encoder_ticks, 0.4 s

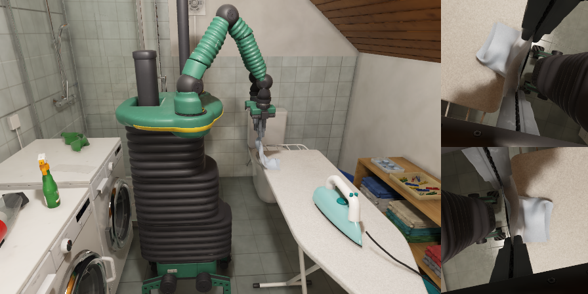R joints -35 29 -18 127 -142 -26 71, 392 -47 1057, 3 14 -99, 100 8 4, 2. L joints -12 27 8 128 7 20 -73, 387 53 1055, 4 -13 -99, -100 -7 -3, 2. Torso joints 821. Base. Camera 117 -1337 1524, 5 92 -38, 100 -6 0
1644,2376,1839,3487,432,1748,2853,2,1910,2358,2140,3507,2130,2277,1214,2,821,0,0,2048

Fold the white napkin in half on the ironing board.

1728,2480,1891,3429,463,1732,2901,0,1941,2504,2166,3368,2093,2350,1133,0,820,0,0,2048
